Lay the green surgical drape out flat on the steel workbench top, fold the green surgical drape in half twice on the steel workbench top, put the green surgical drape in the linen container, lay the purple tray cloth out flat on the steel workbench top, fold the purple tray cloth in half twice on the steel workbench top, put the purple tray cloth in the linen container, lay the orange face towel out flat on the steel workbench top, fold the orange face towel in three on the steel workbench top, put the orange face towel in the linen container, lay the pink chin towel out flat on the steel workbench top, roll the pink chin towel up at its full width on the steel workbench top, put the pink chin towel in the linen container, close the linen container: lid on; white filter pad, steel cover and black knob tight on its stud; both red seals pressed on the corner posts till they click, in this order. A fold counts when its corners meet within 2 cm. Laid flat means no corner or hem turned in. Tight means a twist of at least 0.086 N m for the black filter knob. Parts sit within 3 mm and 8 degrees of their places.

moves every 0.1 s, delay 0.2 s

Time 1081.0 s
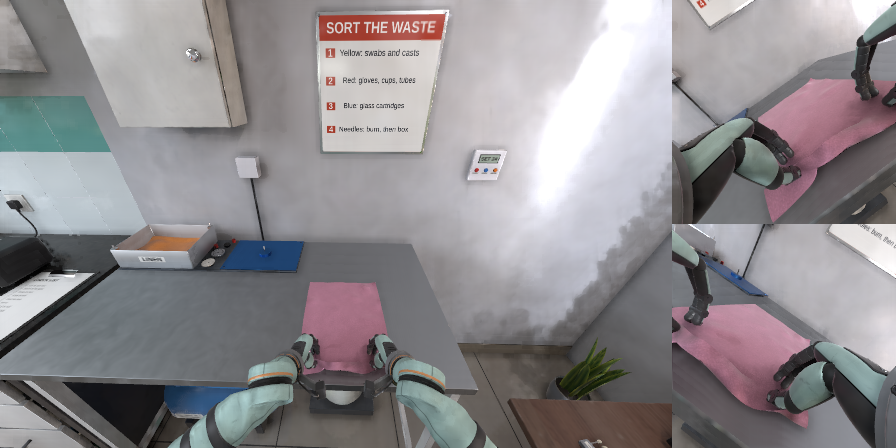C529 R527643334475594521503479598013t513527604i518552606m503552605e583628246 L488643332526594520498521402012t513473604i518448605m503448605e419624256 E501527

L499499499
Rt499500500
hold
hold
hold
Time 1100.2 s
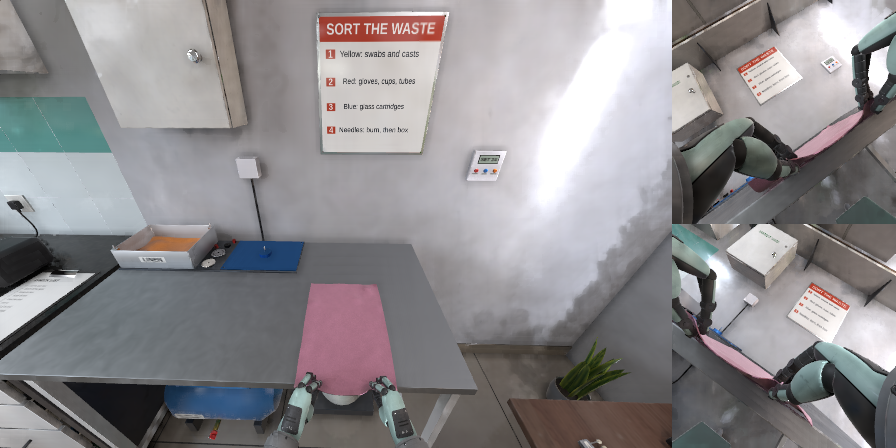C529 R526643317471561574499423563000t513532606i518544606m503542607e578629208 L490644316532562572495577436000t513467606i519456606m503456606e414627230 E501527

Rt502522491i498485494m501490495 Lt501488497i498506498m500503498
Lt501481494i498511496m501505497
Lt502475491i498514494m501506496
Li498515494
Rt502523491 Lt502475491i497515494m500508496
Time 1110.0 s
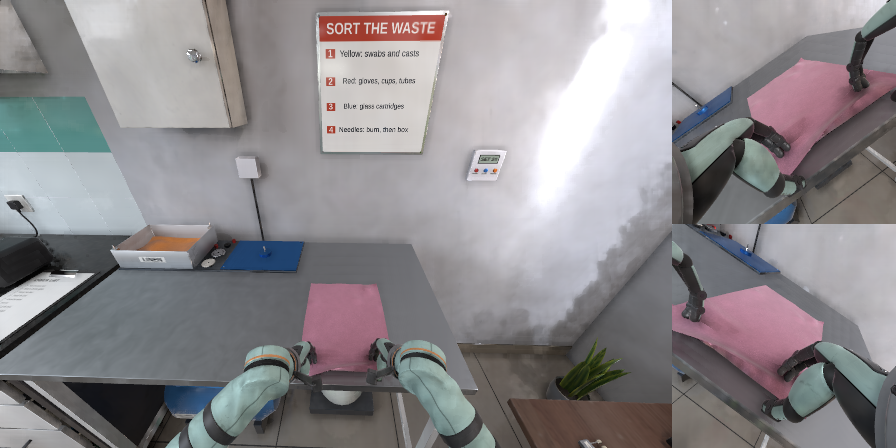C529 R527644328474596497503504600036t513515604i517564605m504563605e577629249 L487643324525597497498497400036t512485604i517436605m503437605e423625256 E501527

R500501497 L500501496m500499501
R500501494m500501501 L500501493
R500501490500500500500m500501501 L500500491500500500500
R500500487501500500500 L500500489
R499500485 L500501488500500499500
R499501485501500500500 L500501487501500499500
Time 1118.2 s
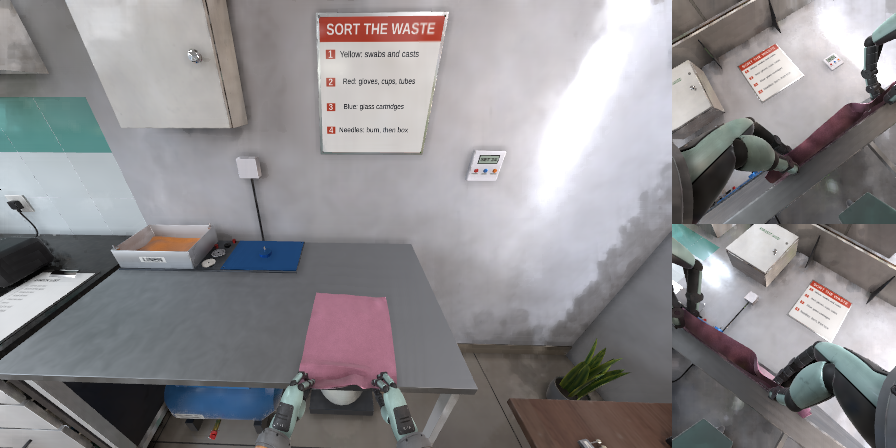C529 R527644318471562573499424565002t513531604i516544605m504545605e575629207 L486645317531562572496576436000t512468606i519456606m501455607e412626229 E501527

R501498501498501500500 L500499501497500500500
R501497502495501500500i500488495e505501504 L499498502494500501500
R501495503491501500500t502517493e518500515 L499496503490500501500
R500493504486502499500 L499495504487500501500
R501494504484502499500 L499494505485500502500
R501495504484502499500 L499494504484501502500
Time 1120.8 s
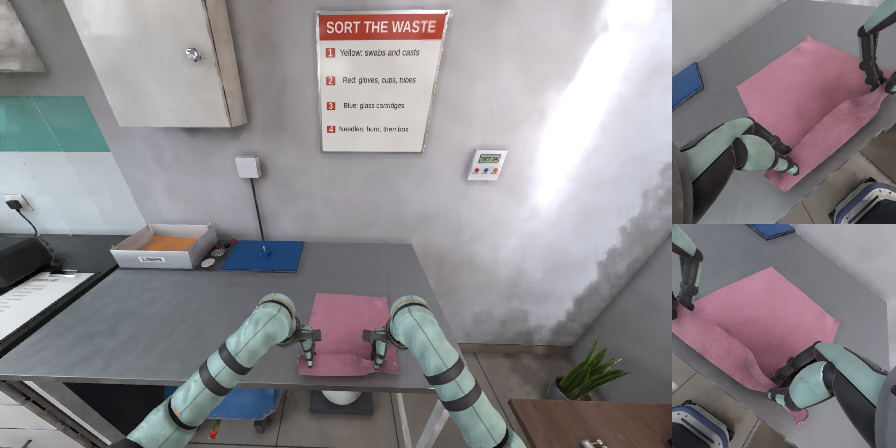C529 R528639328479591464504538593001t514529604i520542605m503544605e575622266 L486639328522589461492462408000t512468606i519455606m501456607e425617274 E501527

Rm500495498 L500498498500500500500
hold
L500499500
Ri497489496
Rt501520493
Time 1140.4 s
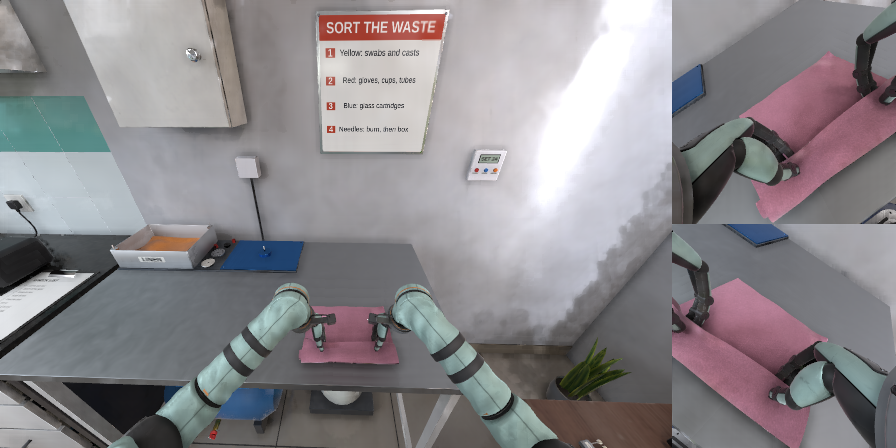C529 R530641341474592472501529596009t512530604i518552605m503550605e583617271 L492640339525593472499471404011t513471604i518447604m503449605e431616278 E501527

R499488493510500500500t500491500i500507500m500509500 L501488493510500499500t500509500i500493501m500492500
R499492488510500500500t500497500i500501500m500502500 L501492488510500500500t500503500i500498500m500497500
R498494482510500500500t500493500i500506500m500506500 L501495482510500500500t500507500i500493500m500493500
R498496478509500500500t500497500i500502500m500502500 L500496479509500500500t500502500i500498500m500498500
R499497480508500500500t500492500i500508500m500508500 L500497481507500500500t500507500i500493500m500493500
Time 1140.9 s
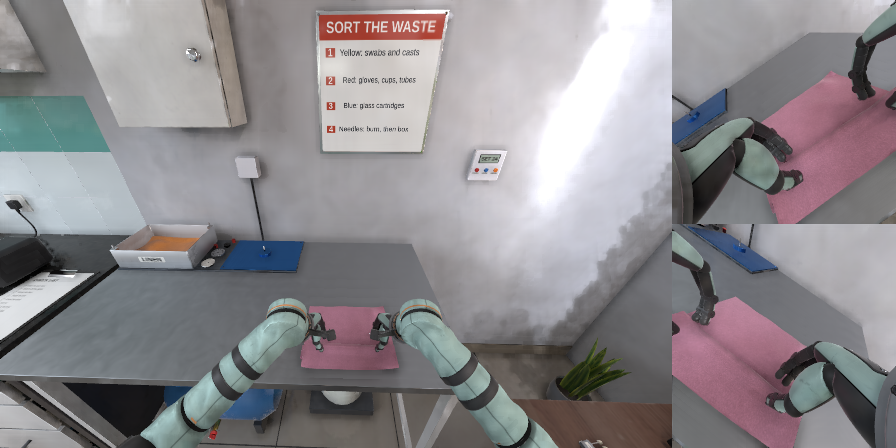C529 R530637339474596490501511599022t512522604i518557605m503557605e586619266 L492636337525596490499490401024t512479604i518442605m503442605e428618273 E501527

R499499486506500500500t501491500i500509500m500509500 L501499485506500500500t500508500i500493500m500493500
R498504492502500500500 L501505491502500500500i500493500
R499509495499500500500 L501509495m500496500
R499509497497500500500 L501509497498500500500
R499508498t500499500 L500508499497500500500
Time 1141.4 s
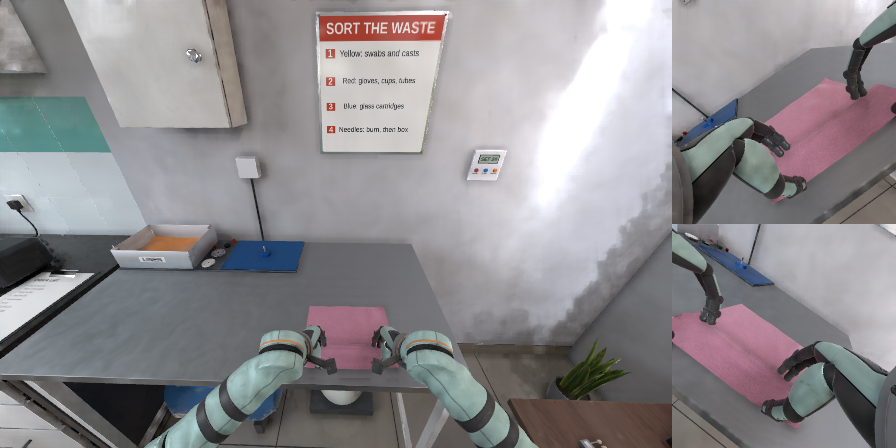C529 R529637331474596502502498600041t513513604i518566605m503566605e588623257 L493636330525597502499502400041t512487604i518434605m503434605e425622266 E501527

R500507499498500500500 L500507499
R500505499498500500500 L500505499498500500500
R500504499498500500500 L500504499498500500500
R500503500498500500500 L500503499498500500500
R500502500 L500502499
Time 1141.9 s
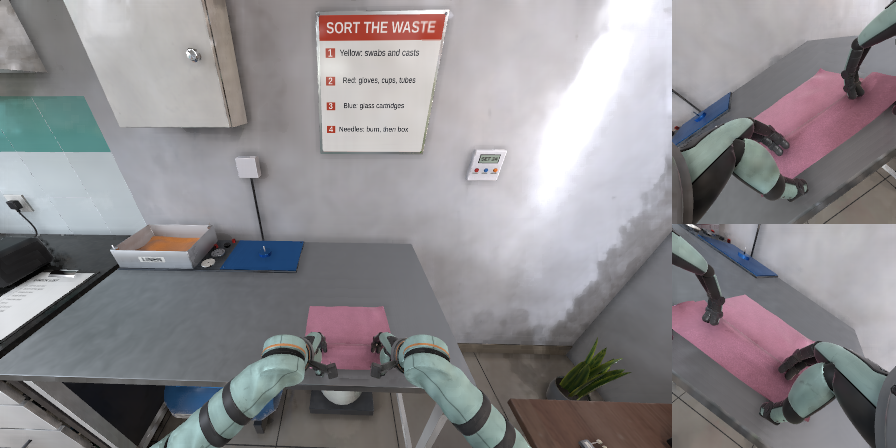C529 R529642330474597498502502600044t513511604i518568605m503568605e588623256 L493641329525597498499498400044t512489604i518432605m503432605e425623265 E501527

R499500499499500500500 L500500499499500500500
hold
hold
Rm500501500
hold
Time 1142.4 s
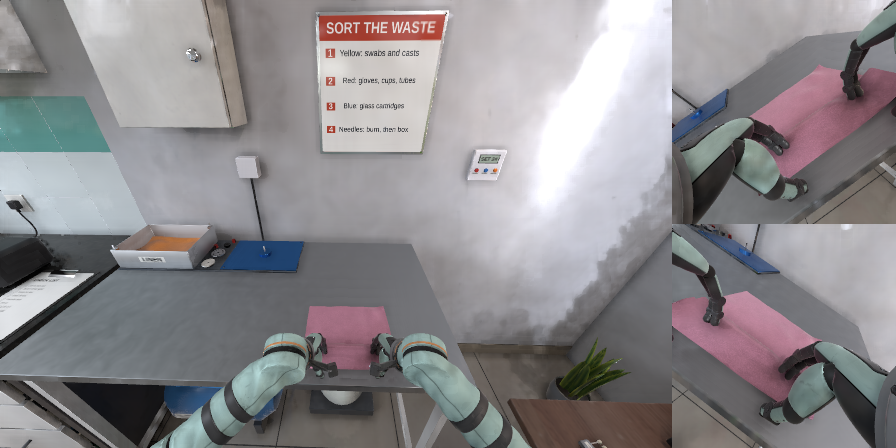C529 R529643330474596496502505600044t513511604i518568605m503568605e588623256 L493643329525597495499495400045t512489604i518432605m503432605e425623265 E501527

hold
R500499498
R500499497 L499499497
R500499495m500500501 L499500495
R500500493 L500500493
R499500490 L500500490m500501501
R499500488501500500500 L500500488501500500500
R500500486m500499500 L500500486
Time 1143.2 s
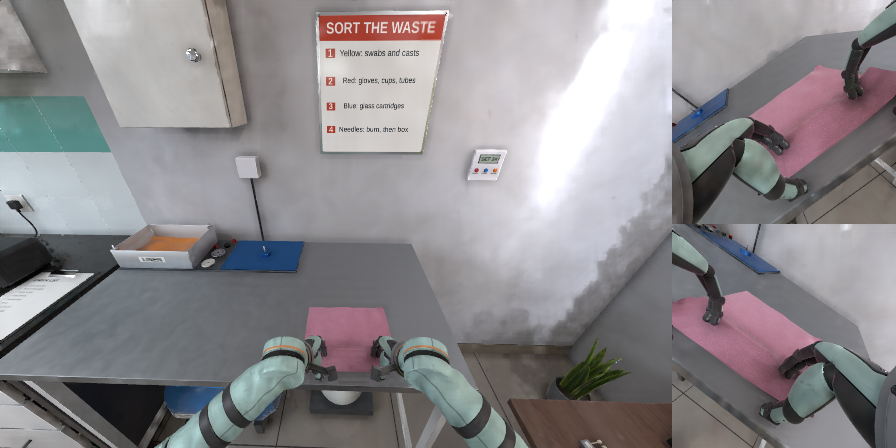C529 R529643328474596496502505600045t513511604i518568605m504569605e588624255 L493643327525597496499496400045t512489604i518432605m503432605e425623264 E501527

R500500484 L500500484501500500500
R500500484501500500500 L500500484e495503490
R499500484m500499500 L499500484e495502491
R499500485 L500500485501500500500
R500499487501500500500 L500500487
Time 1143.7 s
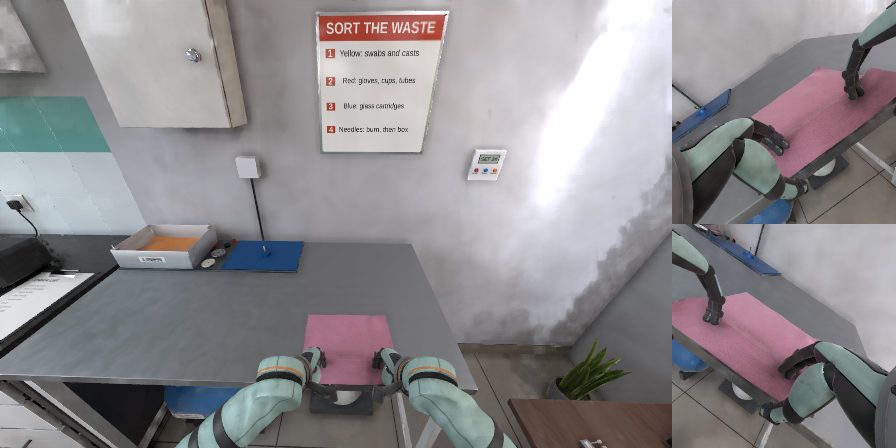C529 R529643321474596498502502600045t513511604i518568605m504568605e589625249 L493643319525597498499498400045t512489604i518432605m504432606e424625259 E501527

R500500490 L500501490
R500500493502500500500 L500501492502500500500
R500501495507500500500 L499501494507500499500
R500502496512499500500 L499503496512501499500m500500499
R500503496515499500500 L499504496515501500500
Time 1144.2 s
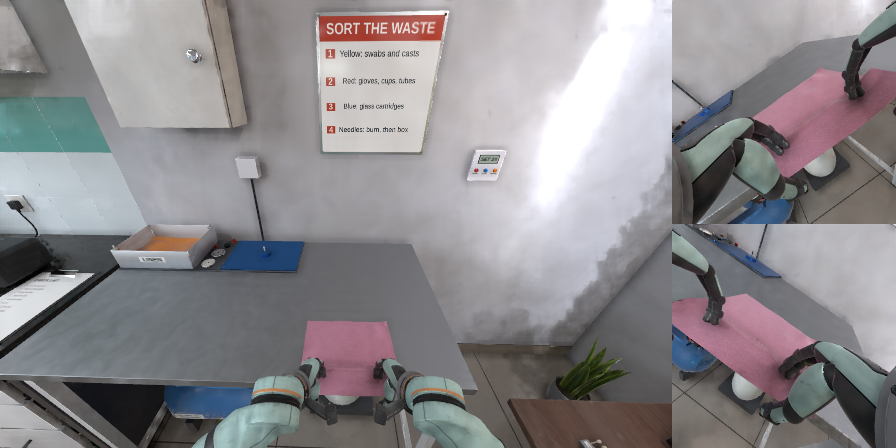C529 R529643316474596502502498600044t513511604i518568605m504568605e590626243 L493643314525597502500502400045t512489604i518432605m504432606e422626254 E501527

R499504496516499500500 L499504496515501499500m499500500
R499504497516499500500 L500504496515501499500e485497492
R500505497515499500500 L500504497516501499500e487497492
R500505498515499501500 L500505498516502499500
R500504498516499501500 L499505498515502499500
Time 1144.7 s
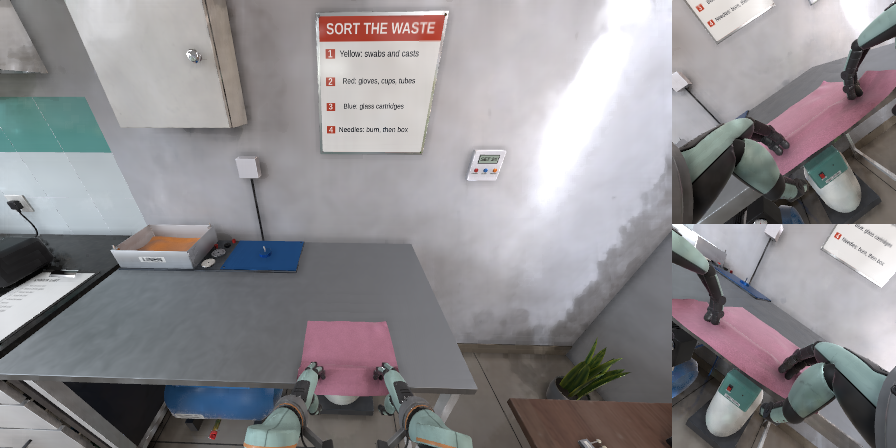C529 R529645315474592529500470595044t513511604i518568605m504568605e595625233 L492645314526592528498530405045t512489604i518432605m503432605e415625249 E501527

R500504499516499501500m499499500 L499505498515501499500
R500505499516499501500e498500482 L500505499516501499500
R500505499516499500500e494501481 L500505500516501499500m500501500
R500504500515498500500e488503479 L500504500514501499500
R500503500511499501500m500499500e487503482 L500503500511502499500
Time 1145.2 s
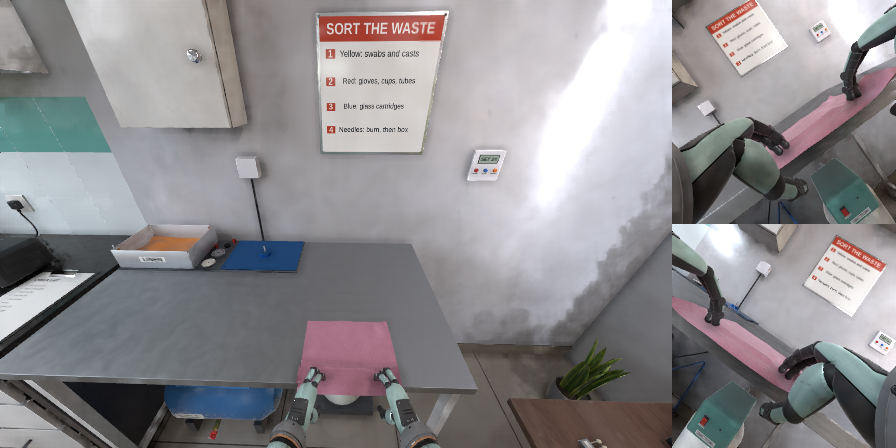C529 R529647315472579554499444583044t513511604i518568605m503568605e596625223 L492648314528580554496557418045t512489604i518432605m503431605e411625243 E501527

R500502500508499501500 L500502500508501499500
R500501500 Lm500502500
R500500500501500500500 L500500500501500500500
Rm501499500 Lm501502500
hold
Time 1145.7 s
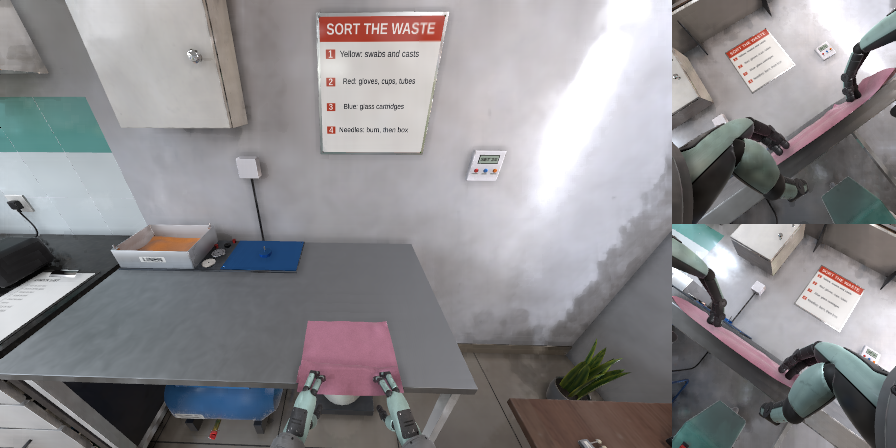C529 R529648315470570565498432573045t513511604i518568605m503568605e591626215 L492649314530570564496568427045t512489604i518432605m503431605e411625241 E501527

hold
R501499501 L500499501
R502498503 L499498502
R503497505501500500500 L499497505501500500500
R502496507502500500500m500499500 L499496507m499502500
R501495509 L500495508501500500500m499501500
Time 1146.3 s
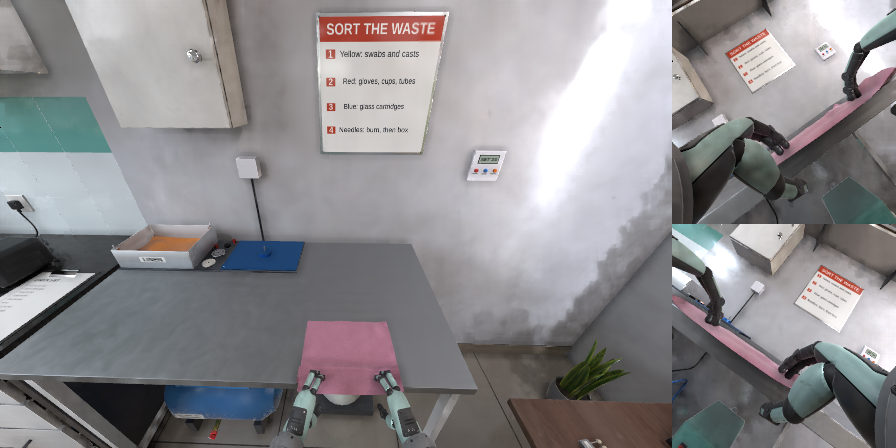C529 R529648316470570565498431573044t513511604i518568605m504568605e591626216 L492649315530570565496569427044t512489604i518432605m504432605e411625241 E501527

R500494509501500500500t500503500i500497500m500497500 L500494508502500500500t500497500i500503500m499503500
R499492505504500500500i500498500m500499500 L501493505505500500500i500502500m500501500
R499492500507500500500t500508500i500495500m500498500 L501491500507500499500t501492500i500505500m500502500
R499493496507500500500t500504500m500496500 L500492496507500499500t500496500m500504500
R499494495506500500500t500506500i500493500m500492500 L500494495505500500500t500494500i500507500m500508500
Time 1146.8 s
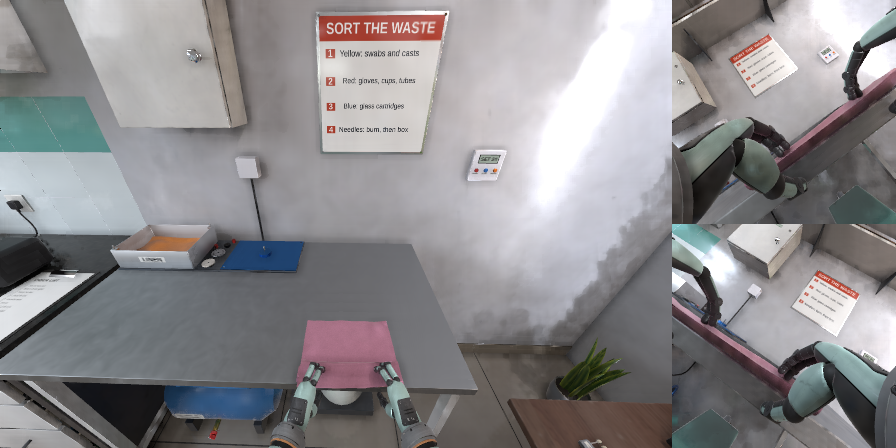C529 R530645320470566569498427569040t513513604i518566605m504566605e590627218 L492646319530566569496573432040t512487604i518434605m503435605e411625243 E501527

R500496496i500495500m500489500 L500496497503500500500m500505500
R500498497502500501500i500495500m500495500 L500498498502500500500t500495500i500503500m500501500
Rt500503500i500495500m500495500 Lt500499500i500502500m500502500
R500499500500500500500t500504500i500495500 Lt500497500i500505500m500505500
Lt500496500
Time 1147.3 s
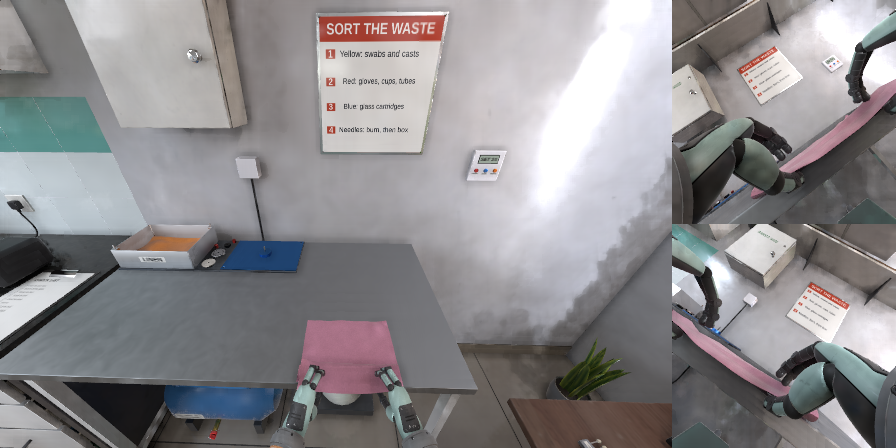C529 R530643318470560574499422563025t513519604i518558605m504556605e588627214 L492644317530561573496578437027t513480604i518441605m503441605e411625242 E501527

Rt500501500i500499500
R500498499t500506499i500496499m500497499 Lt500495499i500503499m500502499
Rt499500500i500500501m499500500 Lt501489497i500507498m500504499
Rt500502500i500498500m500499500 Lt500501500i500499500m501500500
Ri500502500m500502500 Lt500497500i500502500m500501500
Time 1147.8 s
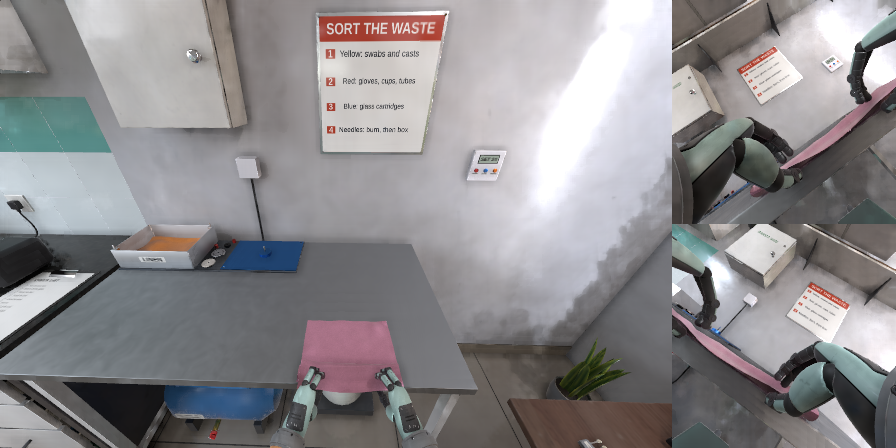C529 R530643318470561574498422563016t513524604i518553605m504553605e588627214 L492644317530561573496578437016t513475604i518447605m503446605e411625242 E501527

Rm500501500 Lt499505502i500497502m500498501
Li500498501
hold
Lt500501500
hold
Rm500499500 Lt500498500i500502500m500502500
Rt500504500i500496500m500495500 Lt500494500i500506500m500505500
R500499498 L500498499i500506500m500506500
Rt500504500i500496500m500495500 Lt500495500i500507500m500506500
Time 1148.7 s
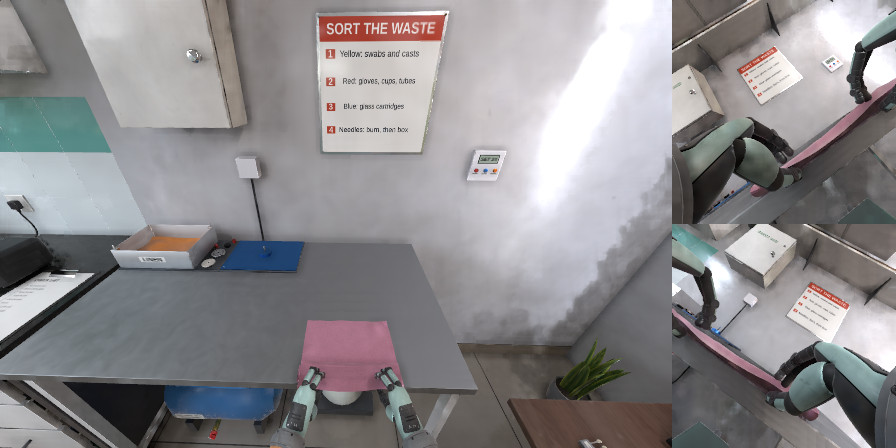C529 R530643318470561574498422563017t513525604i518554605m504554605e588627214 L492644317530561573496578437016t513475605i518446606m503446605e411625242 E501527

R500498499t499504500i500496500m500495500 Lt500495500i500507500m500506500
Rt499504500i500496500m500495500 Lt500495500i500507500m500506500
Rt500504500i500496500m500495500 Lt500495500i500508499m500506500
Rt500504500i500495500m500495500 Lt500493500i500507498m500506500
Rt500500499i500495500m500494499 Lt500493499i500504499m500503499
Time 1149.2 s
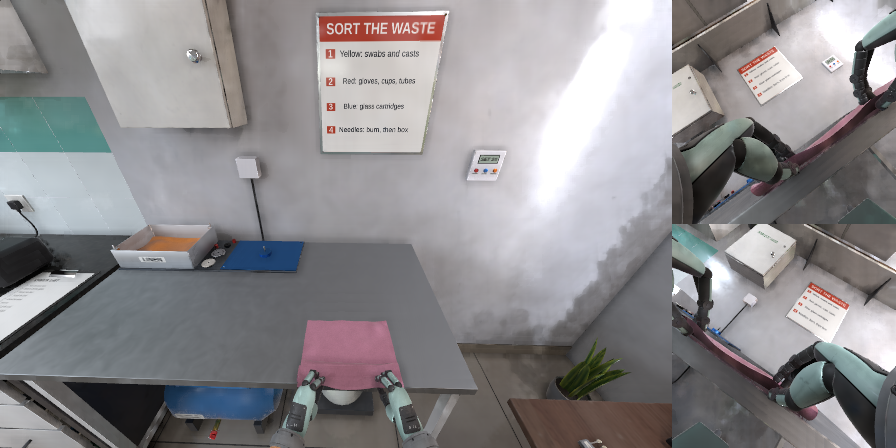C529 R530643318470561574498422563005t513530604i518549605m503547605e588627213 L492644317530561573496578437001t513469605i518454606m503455606e411625242 E501527

Ri500495500m500493499 Lt501486496i499509497m500506497
Rt500501499i500494499m500493499 Lt502477492i498514494m501511495
Ri500494499 Lt502473490i497517492m501512494
Rt501508498m501496497
Rt501516496i499493497m501494496
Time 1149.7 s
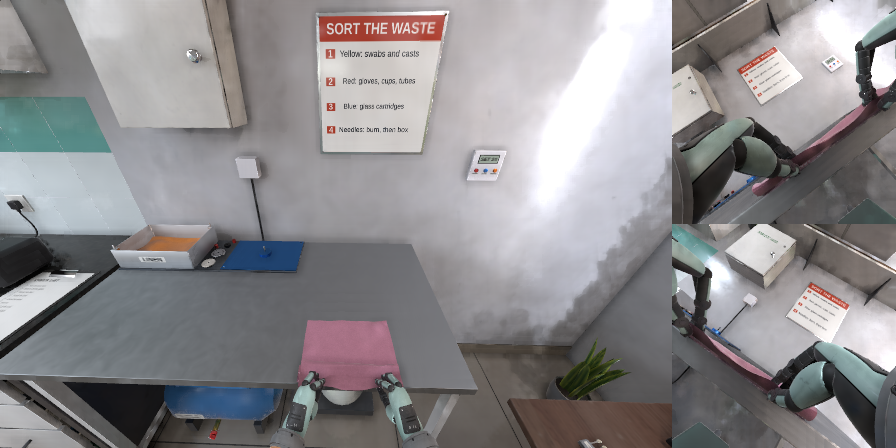C529 R530643318470561574498422563003t512527605i518543606m503542607e588627213 L492644317530561573496578437000t512469606i518457606m503456607e411625242 E501527

Rt502522492i498489495m501492495
Rt502521492
hold
R500499500498501500500 L500499500499500500500
R500498501496501500500 L500498501496500500500e498499504
R501496503492501500500 L499496503492499501500e498498506
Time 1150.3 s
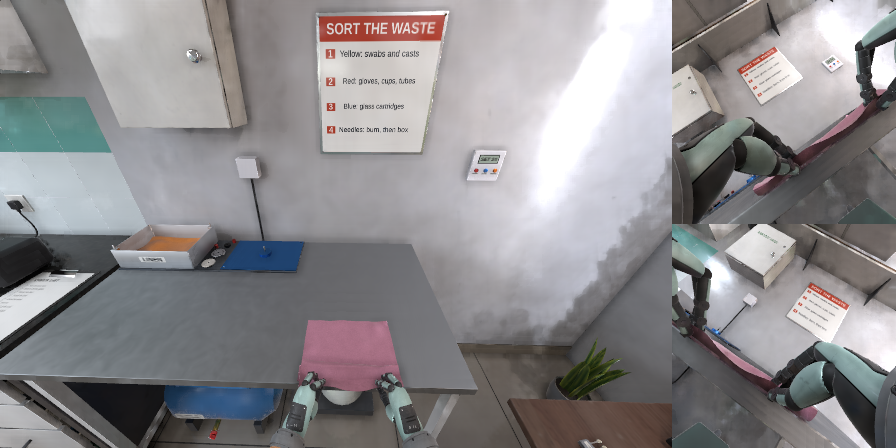C529 R530643318470560574498422563000t513529605i518542605m503543607e588627213 L492644317530561573496578437000t513469606i519458606m501457607e411625242 E501527

R501495505488501499500 L499494506487499501500
R500494506485500499500 L500492507485499501500
R501494507483500499500 L501492508484499502500t502476492i497514494m503510495
R501494507483501499500 L501493508484499502500
R500493507483501499500 L500492508484499501500t502476491i497515493
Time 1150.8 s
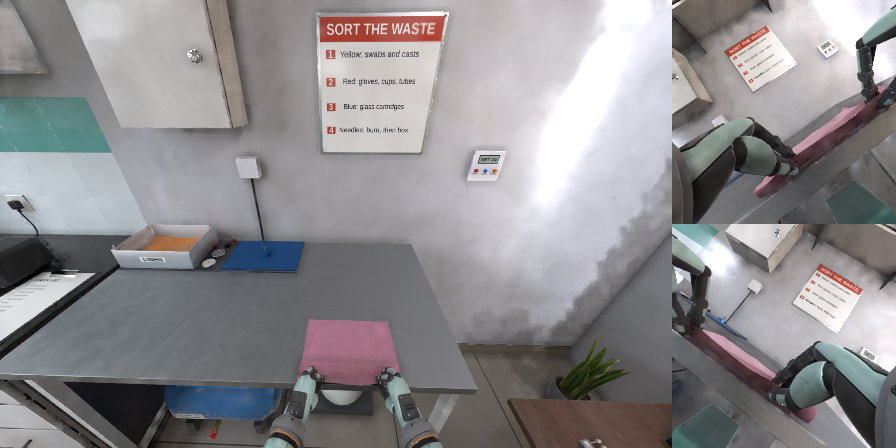C529 R530642320472573563499434575000t513529605i518542605m503542606e592627220 L492643319529573562497565424000t513469606i519458606m501457607e411624245 E501527

R499492507483501499500 L499491508484499501500t502474491i498516493m503511495
R499491507483501499500 L499491508484499501500t502473490m502511494e509499518
R500491508483501499500 L499492508484499501500e510499520
R500491509484501500500 L500491509484499501500e514499519
R500492509484501500500 L500491509483499501500e516499518
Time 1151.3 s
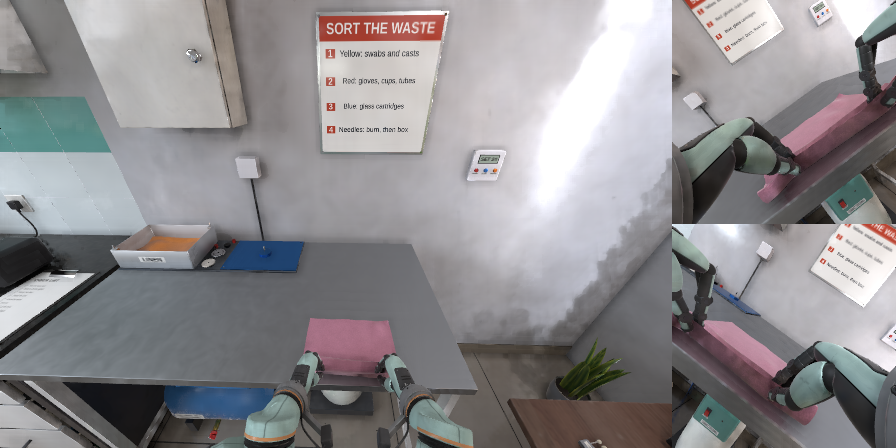C529 R530639323474589537500461592000t513529605i518542605m503542606e594626235 L492640323526589537497539408000t514469607i517458605m506457608e415624252 E501527

R501493509483500500500 L500493508483499501500e517498518
R501494509483500500500 L500494509484499501500e517498518
R500494509484501500500 L500494509484499500500e517497519
R500495509484501500500 L500495509484499500500
R500495509484501499500 L499496509484499501500
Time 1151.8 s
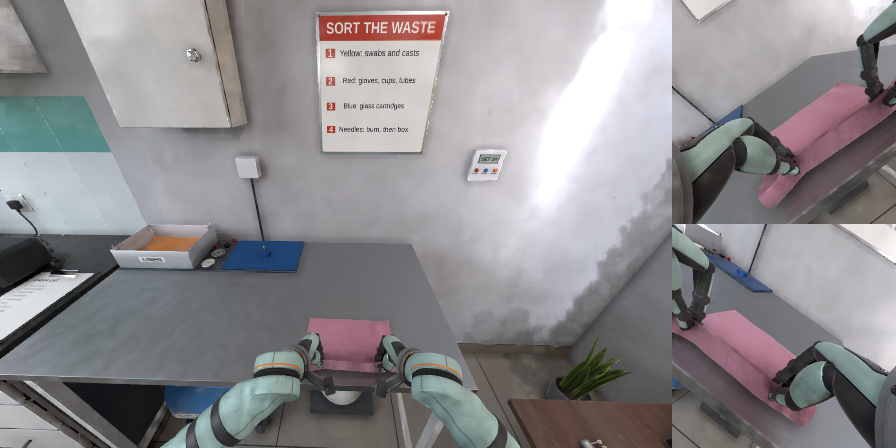C529 R530637327474596508500492600000t513530605i518542605m503542606e588625250 L492636327525597508498508400000t513469606i517458606m501458607e423623262 E501527

R500496508486500499500 L499496508486499501500t502475491i499515493m503510495
R500497506490500500500 L500497506490500500500t502473490i499516492m503511494
R500497503495500500500 L500497503495500500500
Lt501479493i499513494m502509495
Lt500484495i500510496m500508496
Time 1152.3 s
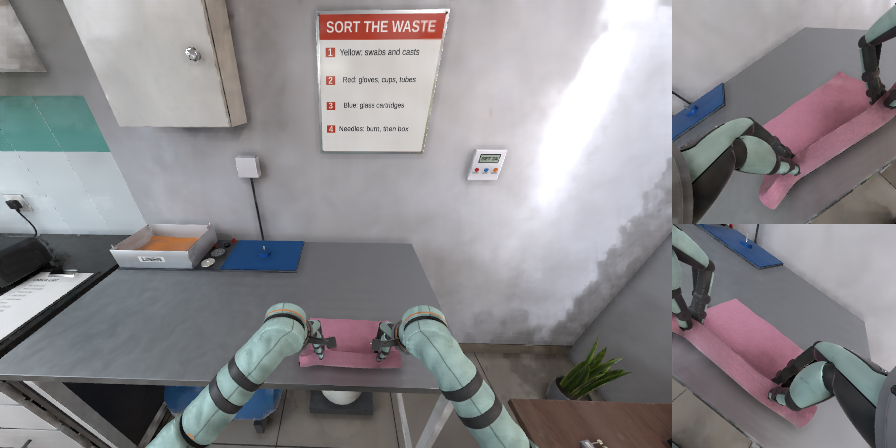C529 R530635331475595482501519598000t513530605i518542605m503542606e580623262 L492635331525595482499481402000t513468606i517457606m502457608e431621271 E501527

L500499498500500500500
R500499499 L500499499
hold
hold
hold
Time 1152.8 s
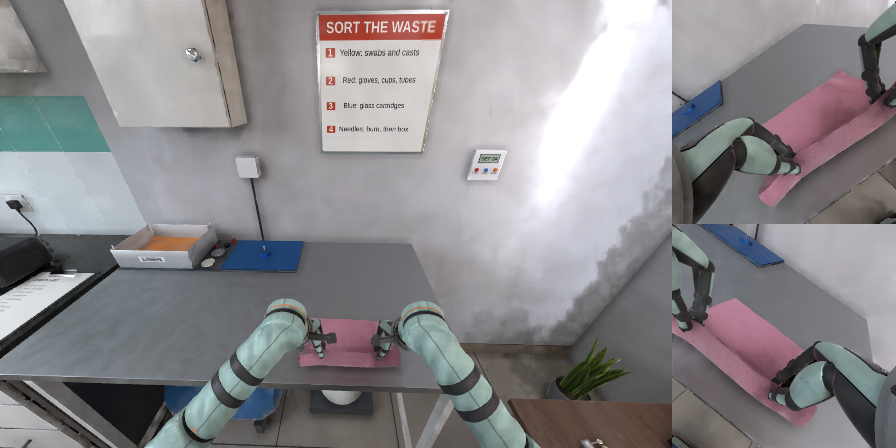C529 R530635332475595481501520598000t513530605i518542605m503542606e580622263 L492635331524595480499480402000t514468606i519457606m503457608e432620272 E501527

hold
hold
hold
hold
hold
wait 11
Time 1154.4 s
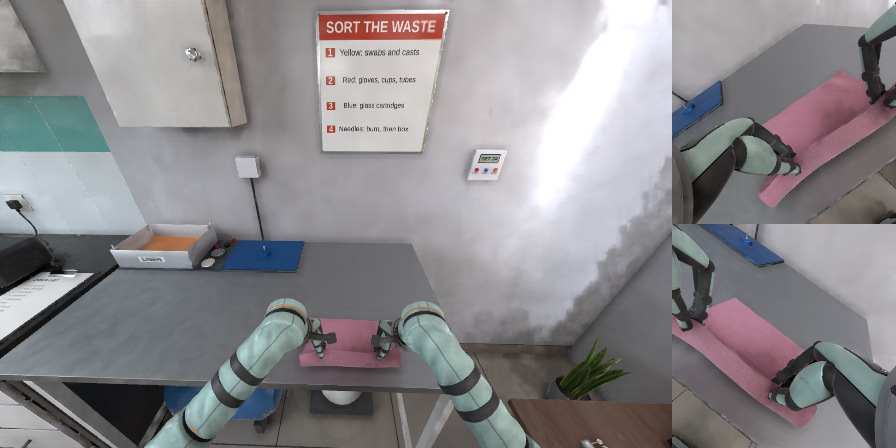C529 R530635332475595481501520598000t513530605i518542605m503542606e580622263 L492635331524595480499480402000t514469606i519457606m503457608e432620271 E501527

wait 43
R500499501497500500500 L500499501497500500500
R500499503494500500500 L500499503494500500500
R500499506491500500500 L500499506491500500500
R500500508487500500500 L500500508488500500500
R500501509486500500500 L499501509487500500500
R500501508487500500500 L500501508487500500500e503485520
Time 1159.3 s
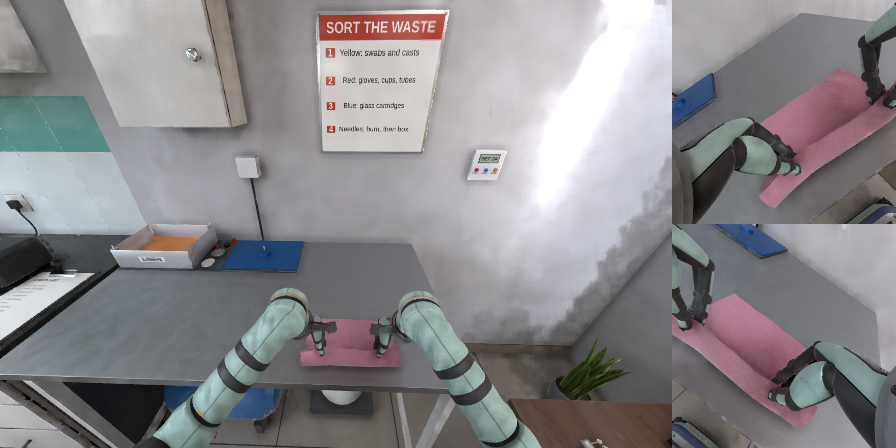C529 R530636334475592470501531595000t513530605i518542605m503542606e579621267 L492635333524592470499469405000t514468606i519457606m503457608e434619275 E501527

R500501507488500500500 L500501507488500500500e498482521
R500502507490500500500 L499502506490500500500t500483495i497511496e501485517
R500503506492500500500 L499504506491499500500t500481494i497512495m501509495
R500504505493500500500 L500505505493500500500t500484495i498511496m501508496
R501505504494500500500 L500504504495500500500t500483495m501508496
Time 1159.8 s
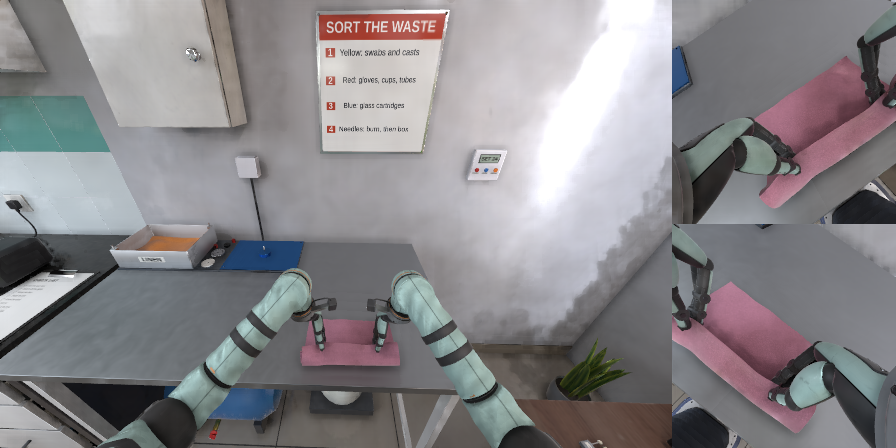C529 R530638338475582448501553584000t513530605i518542605m503542606e574614278 L492637337525582448500446416000t513469606i518457606m503457608e437610285 E501527

R501506502496500500500 L500505502496500500500t500484495
R500504501498500500500 L500504501497500500500
R500502500499500500500 L500502500
hold
R500499499
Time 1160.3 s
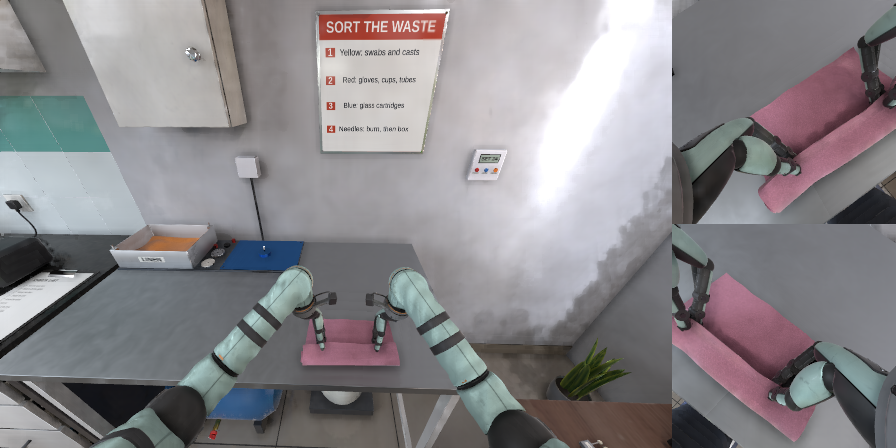C529 R530641339475578442501560580000t513530605i518542605m503542606e573612281 L492640339525578442499440420000t514469607i519458606m504457608e439609287 E501527

hold
hold
R500499499502501500500t502519493 L499499499502500500500
R500499499505501500500t501515495i498492497m501495497 L499499499505500500500t499486496i498507497m500507496
R500498500510500500500t501507498i499501499m500502498 L500499499510499500500t499494497i499499499m499500497
R500498500513500500500t500503500i500504500m500504499 L500499499513499499500t499494498i499500500m499501498
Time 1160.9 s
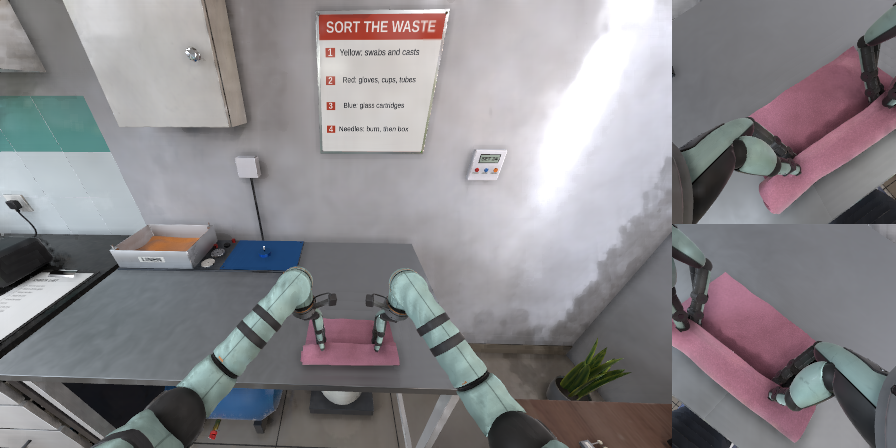C529 R530641339474580445502557582000t513530605i518542606m503542606e573613279 L492640339524580445499443418000t514469607i519458605m504457608e438610286 E501527

R500498501514500501500t500497500i501511501m500510500 L499498499514500499500t499499498i499491501m500494499
R500499502514500501500t500502500i501509501m500505500 L499498501514500500500t499495498i499496501m500499499
R500499503514500500500t500496500i500512498m500507500 L500499503514500500500t499500497i499491498m501494498
R500498502514500500500t500501500i500503499m500499500 L500498503514500500500t499498498i500496498m500500499
R500495500513500500500t500495500i500506498m500504500 L500495500513500500500t500505498i500490498m500495500
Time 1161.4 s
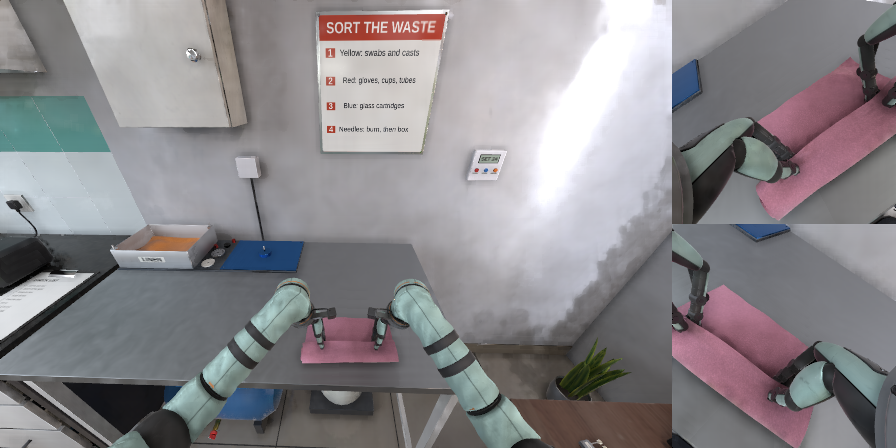C529 R530641342474591468501534594008t513529605i518550607m503550606e576618273 L492641341525591467500466406001t513468605i517454607m503453605e434615280 E501527

R499491499511500500500t500499500i500500499m500500499 L500491499510500500500t500504500i501497500m500498500
R499490498507500500500t500494500i500505500m500506500 L501491498507500499500t500510501i500493501m500492500
R499492498504500500500t500490500i500508500m500509500 L501492498505500499500t500513501i500491500m500488500
R499495499502500500500m500509500 Lt500511501i500491500
R500497499501500500500
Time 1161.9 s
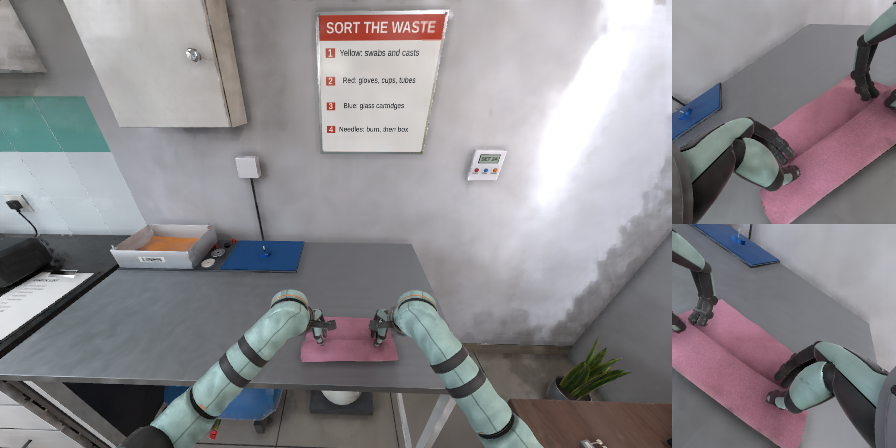C529 R530638343474595483501518598017t513525605i518554605m503554605e579620269 L492638342526595483500483401015t512474604i518446605m503447605e431617277 E501527

L500498499
R500499499i500501500
Ri500501500m500501500 Lt500502500i500499500m500499500
R499497495502500500500t500499500i500502500m500501500 L500497495502500500500
R500495490504500500500t500498500i500502500m500502500 L500495489505500500500t500503500i500497500m500498500
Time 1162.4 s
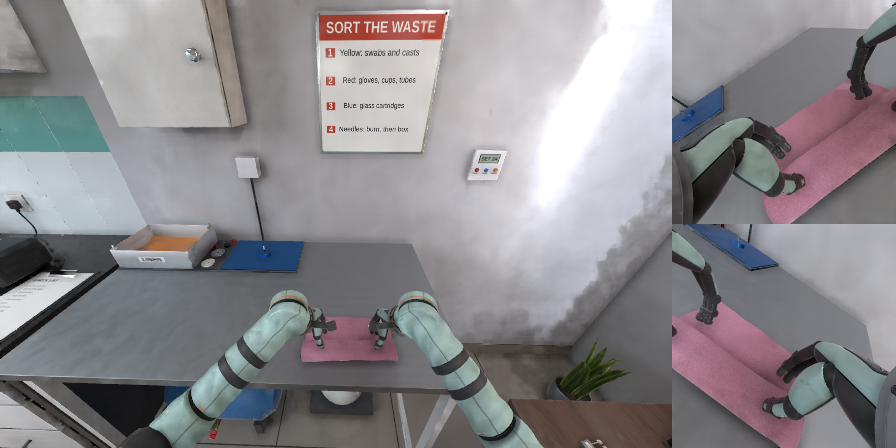C529 R530638343474595485501516599032t513517605i518561605m503562605e579620268 L492637341526595484500484401032t512483604i518438605m503438605e431617276 E501527

R500494485507500500500t500496500i500503500m500503500 L499494484508500500500t500503500i500497500m500497500
R500494482510500500500t500498500i500502500m500502500 L499494481510500500500
R500496484510500500500t500496500i500504500m500504500 L500496482510500500500t500504500i500496500m500496500
R500498488509500500500 L500498487508500500500
R499503493504500500500i500503500m500503500 L500504492
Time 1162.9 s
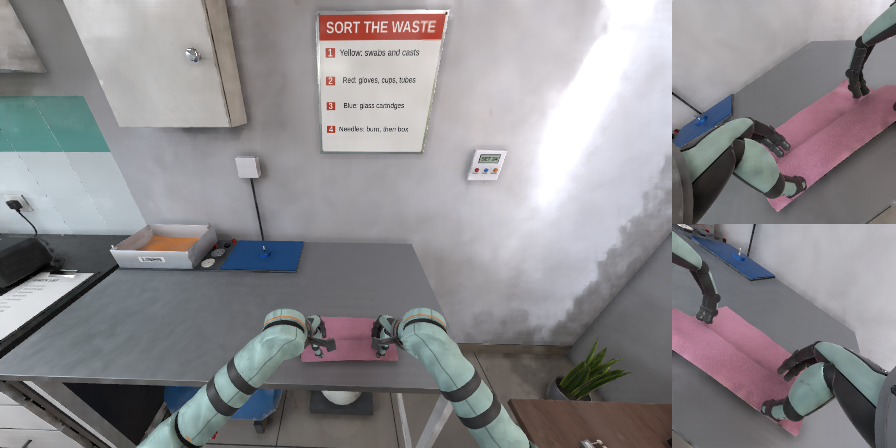C529 R530636337474596497501504600038t512514605i518565605m503565605e581623261 L492635335526597497500497400038t512486604i518435605m503435605e428620271 E501527

R499508496499500500500 L500508496499500500500
R499510497498500500500 L500510498
R499509498498500500500 L501509498498500500500
R500507498498500500500 L500507498497500500500
R500505499498500500500 L499505499
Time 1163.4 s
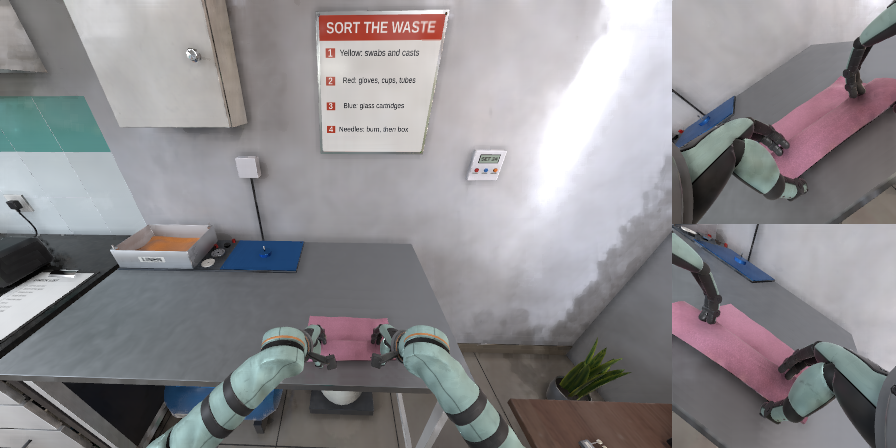C529 R530639334474597500501500600044t512512605i518568605m503568605e583625256 L492639332526597500500500400044t512489604i518432605m503432605e426622266 E501527

R500504499498500500500 L499504499498500500500
R500503500498500500500 L500503499498500500500
R500502500498500500500 L500502500
R500501499 L500501500499500500500
hold
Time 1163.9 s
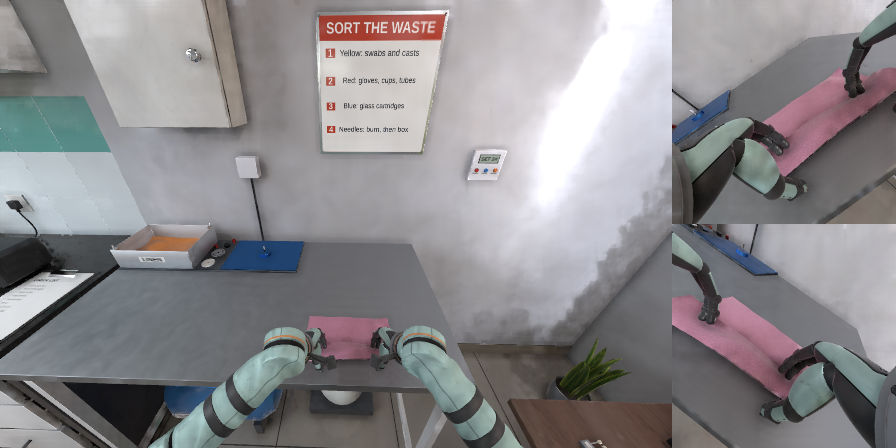C529 R530643334474596497501504600044t512511605i518568605m503568605e583625256 L492642332526597496500496400044t512489604i518432605m503432605e426622266 E501527

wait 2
L500500498m500499501
R500500497 L500500497
R500500495m500501501 L500500495
R499500493 L500500492
R499500490 L499500490
